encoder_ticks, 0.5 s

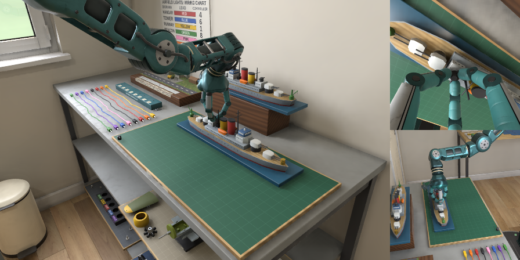R joints -10 44 45 40 -84 95, 592 163 93, 0 0 -100, 5 -100 0, 12, tips 0 -16 152, 12 7 152, -11 7 152. Torso joints 771. Base. Camera 57 -527 491, 49 74 -46, 82 -57 -5
1933,2548,2558,2502,1089,3124,12,0,-16,152,12,7,152,-11,7,152,771,0,0,2048

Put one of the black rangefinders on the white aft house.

1933,2547,2563,2502,1085,3128,18,0,-19,153,15,9,152,-14,8,152,771,0,0,2048
